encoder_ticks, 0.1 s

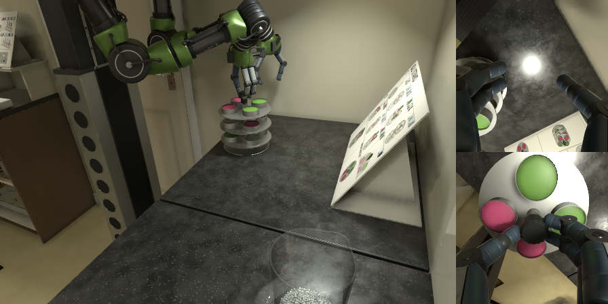R joints -38 14 95 43 -115 90, 388 106 1051, 0 0 -100, 82 -58 0, 26, tips 0 -21 145, 12 22 147, -12 22 147. L joints 6 -14 125 -24 -78 -143, 410 300 1045, 0 0 -100, 71 70 0, 60, tips 0 39 145, 12 -38 146, -12 -38 147. Torso joints 816. Base. Camera 771 -762 1353, -41 78 -48, 90 43 -7
1615,2203,3127,2534,744,3067,26,0,-21,145,12,22,147,-12,22,147,2114,1887,3465,1771,1158,420,60,0,39,145,12,-38,146,-12,-38,147,816,0,0,2048

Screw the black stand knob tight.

1617,2189,3144,2533,791,3129,11,0,-9,141,12,11,143,-12,12,143,2114,1887,3466,1771,1158,420,61,0,39,145,12,-38,146,-12,-39,147,816,0,0,2048
